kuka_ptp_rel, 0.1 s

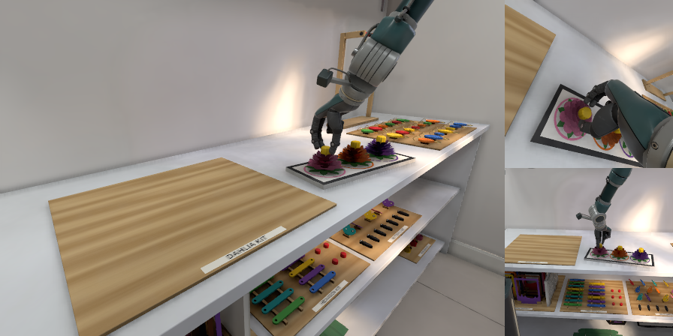R joints -11 97 -51 112 -4 -36 125, 319 -479 78, 0 0 -100, 84 -54 0, 36, tips 15 21 124, 24 72 125, 6 72 126, -10 40 66, -21 39 60. Torso joints 809. Base. Camera 100 158 261, 54 -77 -35, -82 -57 -2

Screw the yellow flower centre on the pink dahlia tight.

GRIP(35.2)
